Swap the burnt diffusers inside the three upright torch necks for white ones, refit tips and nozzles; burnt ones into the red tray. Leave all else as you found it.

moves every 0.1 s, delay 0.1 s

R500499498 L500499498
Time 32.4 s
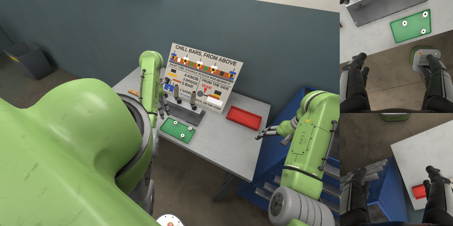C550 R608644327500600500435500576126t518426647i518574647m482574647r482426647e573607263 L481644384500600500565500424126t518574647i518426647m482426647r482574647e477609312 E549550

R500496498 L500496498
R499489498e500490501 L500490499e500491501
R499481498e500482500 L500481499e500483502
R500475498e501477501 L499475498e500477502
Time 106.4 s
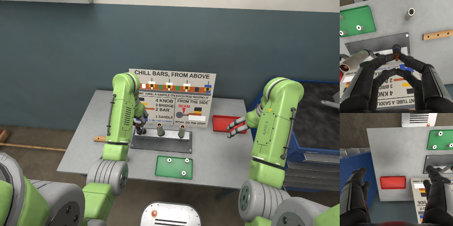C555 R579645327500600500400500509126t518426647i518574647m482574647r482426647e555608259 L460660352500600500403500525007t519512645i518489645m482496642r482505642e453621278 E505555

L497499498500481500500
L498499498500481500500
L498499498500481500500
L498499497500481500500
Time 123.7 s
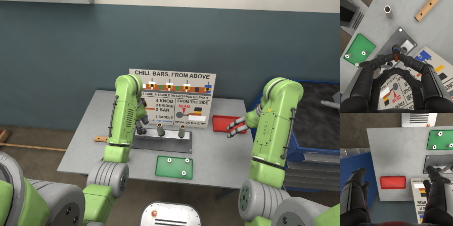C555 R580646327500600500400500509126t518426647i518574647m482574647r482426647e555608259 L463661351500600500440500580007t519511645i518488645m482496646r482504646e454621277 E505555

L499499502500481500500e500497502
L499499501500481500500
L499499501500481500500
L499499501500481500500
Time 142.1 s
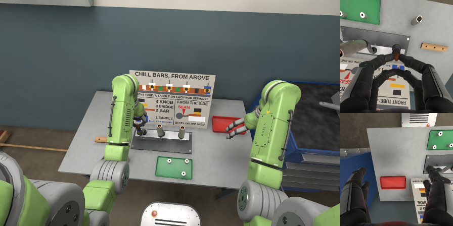C555 R579648327500600500400500509126t518426647i518574647m482574647r482426647e555610259 L459663353500600500400500494007t518511644i518488644m482495641r482505641e452626280 E505555

L497498499500481500500
L497498499500481500500
L497498499500481500500
L497498499500481500500
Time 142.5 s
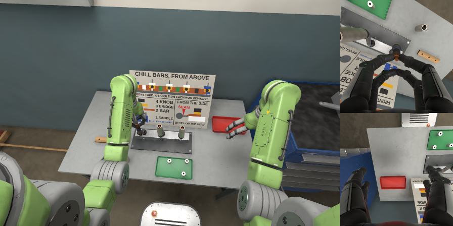C555 R579648327500600500400500509126t518426647i518574647m482574647r482426647e555610259 L457663353500600500406500466007t518511644i518489644m482495641r482505641e452627280 E505555

L497497498500482500500
L497497498500482500500
L497497498500481500500
L497497498500481500500
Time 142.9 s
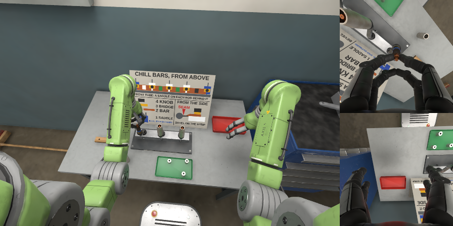C555 R579648327500600500400500509126t518426647i518574647m482574647r482426647e555610259 L456663352500600500419500441007t518512644i518489644m482495641r482505641e452628280 E505555

L497497498500481500500
L497497497500482500500
L498497498500484500500
L499497498500487500500
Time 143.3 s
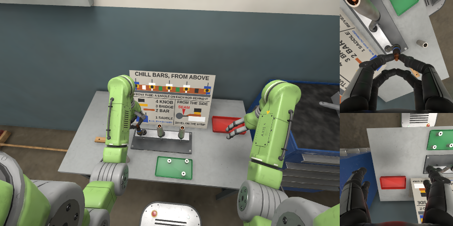C555 R579648327500600500400500509126t518426647i518574647m482574647r482426647e555610259 L455663351500600500439500421007t518511644i518488645m482495641r482505641e451628279 E505555

L499496498500490500500
L499497499500493500500
Le499481494
L500497499500499499500
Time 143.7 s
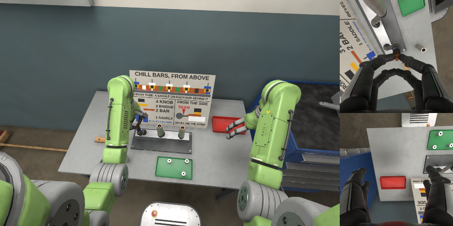C555 R579648327500600500400500509126t518426647i518574647m482574647r482426647e555610259 L455663350499600500453500412007t518512645i518489644m482495641r482505641e451628278 E505555

hold
hold
hold
hold
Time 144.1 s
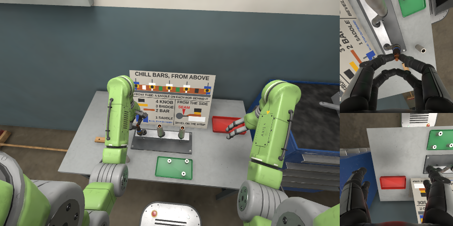C555 R579648327500600500400500509126t518426647i518574647m482574647r482426647e555610259 L455662350500600500454500411007t518512645i518489645m482495641r482505641e451628278 E505555

hold
L500499499500500500500
hold
hold
hold
L500499499500500500500
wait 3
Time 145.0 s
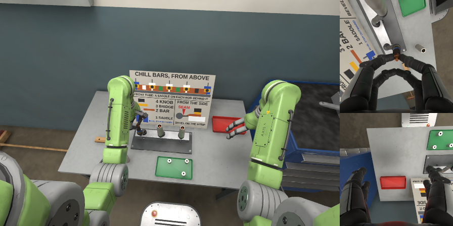C555 R579648327500600500400500509126t518426647i518574647m482574647r482426647e555610259 L455663351499600500454500411007t518512645i518489645m482495642r482505642e451628278 E505555

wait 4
Lt500476487i500535478m500528482r500472482
Lt500490496i500515494m500512495r500488495
Lt500501500i500500501m500501500r500499500
Lt500501500i500499500m500499500r500501500
Lt500501499i500499499m500499499r500501499
Lt500501499i500498499m500499499r500501499
Lt500502499i500498499m500498499r500502499
Lt500502500i500498500
Lm500497501r500503501
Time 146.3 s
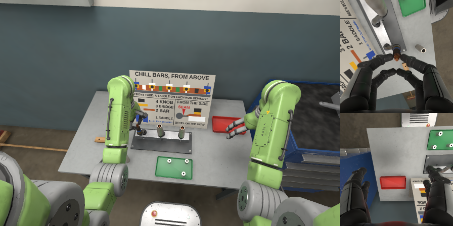C555 R579648327500600500400500509126t518426647i518574647m482574647r482426647e555610259 L455663351499600500454500411015t518516644i518485645m482492642r482508642e451628278 E505555

L500498499500502500500t500502501i500497501m500493503r500507503
L500497500500505500500t500502502i500496502m500492504r500508504
L500498501500509500500t500502501m500492503r500508503
L500499502500512500500t500502501
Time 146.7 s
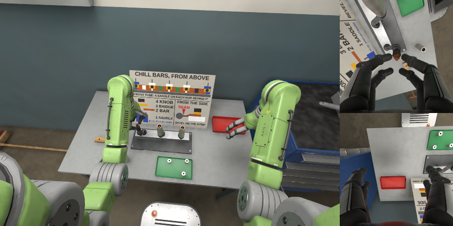C555 R579648327500600500400500509126t518426647i518574647m482574647r482426647e555610259 L455662351499600500449500414021t518518646i518482646m482485645r482515645e451627279 E505555

L501499502500515499500i500499500m500497501r500503501
L502499501500518499500i500499500m500498501r500502501
L502499501501519500500
L502499500501519500500
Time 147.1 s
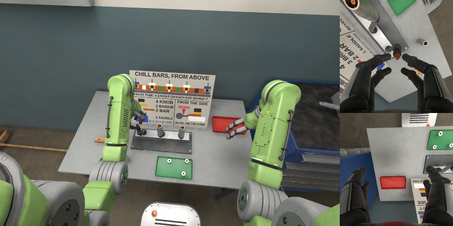C555 R579648327500600500400500509126t518426647i518574647m482574647r482426647e555610259 L455662352500600500430500429024t518520647i518481647m482481647r482519646e451626279 E505555

L502499500500519500500
L502500501500519500500
L503499501500519500500
L503499500500519500500
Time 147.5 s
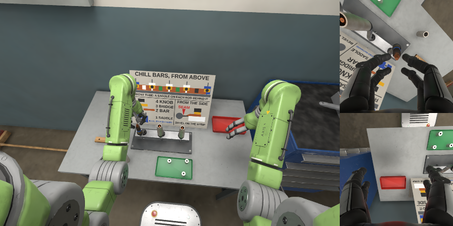C555 R579648327500600500400500509126t518426647i518574647m482574647r482426647e555610259 L457662353500600500412500452024t518520647i518480647m482480647r482520647e452625280 E505555

L502499499500519500500
L502499499500519500500
L503500499500519500500
L503500500501519500500
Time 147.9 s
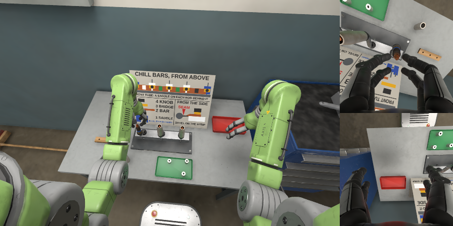C555 R579648327500600500400500509126t518426647i518574647m482574647r482426647e555610259 L458662353500600500402500480024t518520647i518480647m482480647r482520647e452624280 E505555

L503499500501519500500
L502499499500518500500
L503500499500519500500
L503500499500519500500
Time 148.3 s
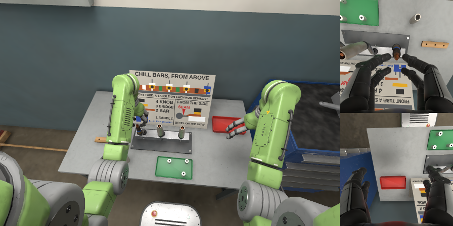C555 R579648327500600500400500509126t518426647i518574647m482574647r482426647e555610259 L459662353500600500400500508024t518520647i518480647m482480647r482520647e452623279 E505555

L502500498500519500500
L502500497500519500500
L503500497500519500500
L503499498500519500500
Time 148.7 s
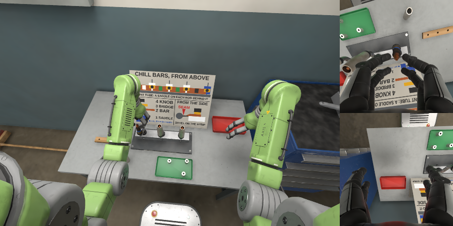C555 R579648327500600500400500509126t518426647i518574647m482574647r482426647e555610259 L461662352500600500407500537024t518520647i518480647m482480647r482520647e453622279 E505555

L502499498500519500500
L502500497500519500500
L502499497500519500500
L502499497500519500500
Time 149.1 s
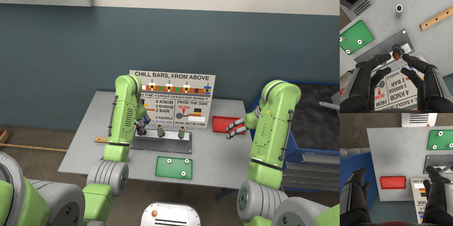C555 R579648327500600500400500509126t518426647i518574647m482574647r482426647e555610259 L462662352500600500422500562024t518520647i518480647m482480647r482520647e453621278 E505555

L502499497500519500500
L502499497500519500500
L502499497500519499500
L502500497500518499500
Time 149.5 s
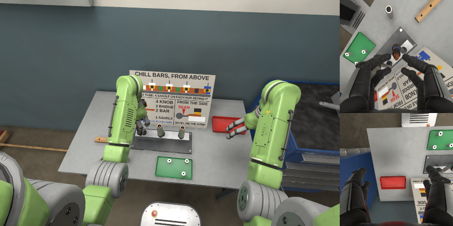C555 R579648327500600500400500509126t518426647i518574647m482574647r482426647e555610259 L463662351500600500443500582024t518520647i518480647m482480647r482520647e453619277 E505555

L501500496500518500500
L501499495501519500500
L501499495501519500500
L501499496500519500500
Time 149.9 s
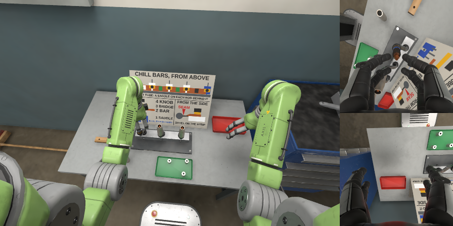C555 R579648327500600500400500509126t518426647i518574647m482574647r482426647e555610259 L464662349501600500468500595024t518520647i518480647m482480647r482520647e453619275 E505555

L500500496500519500500
L500500496500519500500
L500500496500519500500
L500499496500519500500
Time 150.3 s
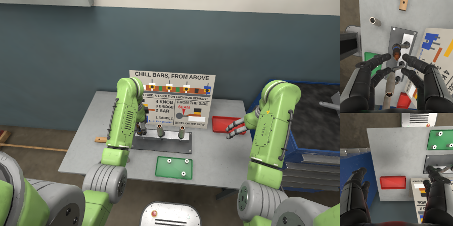C555 R579648327500600500400500509126t518426647i518574647m482574647r482426647e555610259 L464662348500600500497500600024t518520647i518480647m482480647r482520647e453617274 E505555

L499500496500519500500
L499500496500519500500
L499499496500519500500
L499499496500519500500
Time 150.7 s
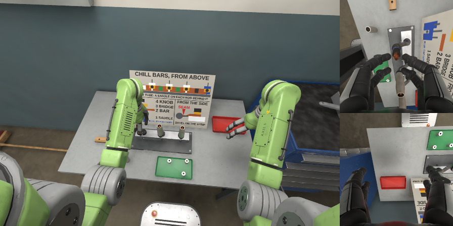C555 R579648327500600500400500509126t518426647i518574647m482574647r482426647e555610259 L464662347500600500526500596024t518520647i518480647m482480647r482520647e453616272 E505555

L498499496500519500500
L498499496500518500500
L498500496500518500500
L498500496500519500500
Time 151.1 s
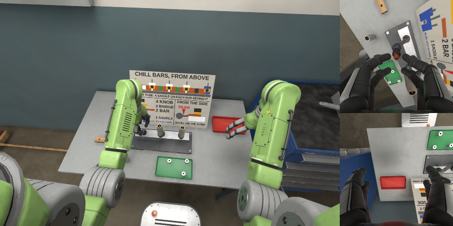C555 R579648327500600500400500509126t518426647i518574647m482574647r482426647e555610259 L463662345500600499553500585024t518520647i518480647m482480647r482520647e453615271 E505555

L498499497500519500500
L497500497500519500500
L497500497500519500500
L498500497500519500500
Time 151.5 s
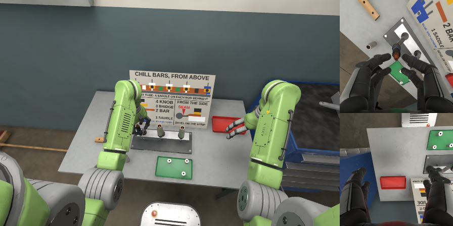C555 R579648327500600500400500509126t518426647i518574647m482574647r482426647e555610259 L462662344500600499575500566024t518520647i518480647m482480647r482520647e452613270 E505555

L497500497500519500500
L497500497500519500500
Re500499501 L497499498501519500500e499505500
L497499498500519500500e499506500
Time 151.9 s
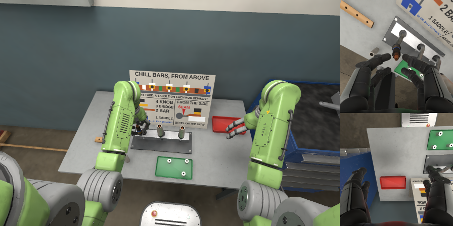C555 R579648327500600500400500509126t518426647i518574647m482574647r482426647e555610259 L461662344500600499591500541024t518520647i518480647m482480647r482520647e452612269 E505555

L497499498500518500500
L498499499500518500500
L498500498500517500500
L497500498500514500500
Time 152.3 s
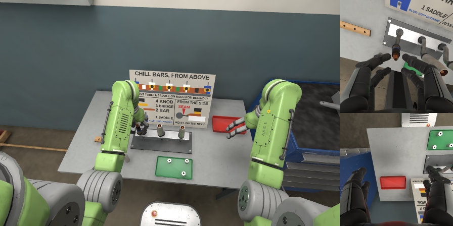C555 R579647327500600500400500509126t518426647i518574647m482574647r482426647e555609259 L460662343500600500599500514024t518520647i518480647m482480647r482520647e452612268 E505555

L498500499500510500500
L499499499500507500500
L499499499500504500500
hold
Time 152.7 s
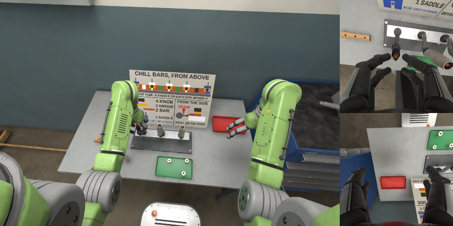C555 R579647327500600500400500509126t518426647i518574647m482574647r482426647e555609259 L459662343499600500600501500024t518520647i518480647m482480647r482520647e452611268 E505555

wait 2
L499500500t500497500i500503500m500503500r500497500
Lt500496499i500506498m500506498r500494498
Lt500485494i500522491m500522491r500478491
Lt500498499i500503499m500503499r500497499
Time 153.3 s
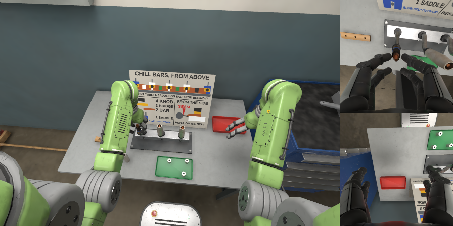C555 R579647327500600500400500509126t518426647i518574647m482574647r482426647e555609259 L459662343499600499600500500019t518517646i518483646m482483646r482517646e452611268 E505555

Lt500492497i500513495m500511496r500489496
L500499499t500481491i500528485m500522488r500478488
Lt500471482i500541471m500536474r500464474
Lm500533475r500467475
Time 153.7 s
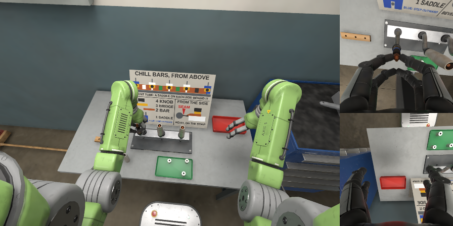C555 R579647327500600500400500509126t518426647i518574647m482574647r482426647e555609259 L459662343500600499600500500009t518512645i518488644m482495642r482505642e452611268 E505555

Lt500470482i500541471m500534475r500466475
Lt500471483
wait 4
L500499499500497500500
L500499499500494500500
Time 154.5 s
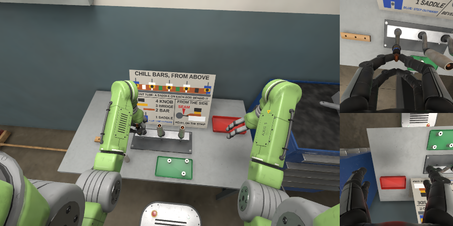C555 R579647327500600500400500509126t518426647i518574647m482574647r482426647e555609259 L459662343500600499600500500007t518511644i518488644m482495642r482505642e452611268 E505555

L501499498501491500500
L501499498501488500500
L502499499500485500500
L502499499500482500500
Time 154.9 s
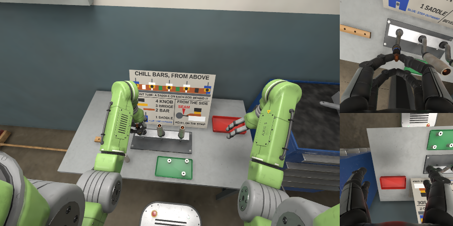C555 R579647327500600500400500509126t518426647i518574647m482574647r482426647e555609259 L459662343500600500599500516007t518511644i518489644m482495642r482505642e452612268 E505555

L502499499500481500500
L502499500500481500500
L503499500500481500500
L502499500500481500500
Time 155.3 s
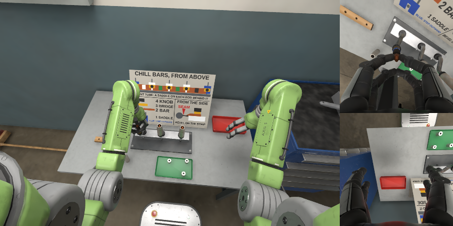C555 R579647327500600500400500509126t518426647i518574647m482574647r482426647e555609259 L460662344500600499590501543007t518511644i518489644m482495642r482505642e452613269 E505555

L502499500500481500500
L502499501501481500500
L502499501501482500500
L502499501500482500500
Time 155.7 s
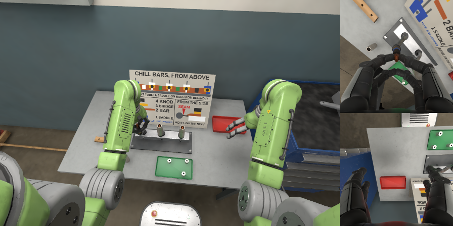C555 R579647327500600500400500509126t518426647i518574647m482574647r482426647e555609259 L462662345500600500574500567007t518511644i518489644m482495642r482505642e452615270 E505555

L501499501500481500500
L501499502500481500500
L501499502500481500500
L501499501500481500500
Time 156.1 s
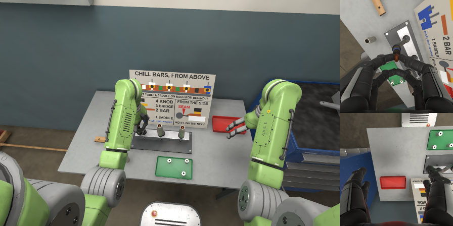C555 R579647327500600500400500509126t518426647i518574647m482574647r482426647e555609259 L462662346500600499552501585007t518511644i518488644m482495642r482505642e453616271 E505555

L500499502500481500500
L500499502500481500500
L500499502501482500500
L500499502501482500500
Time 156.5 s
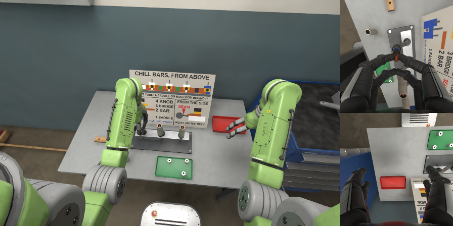C555 R579647327500600500400500509126t518426647i518574647m482574647r482426647e555609259 L463662347500600499526501597007t518511644i518488644m482495642r482505642e453618273 E505555

L500499502500481500500
L500499503500481500500
L499499503500481500500
L499499502500481500500
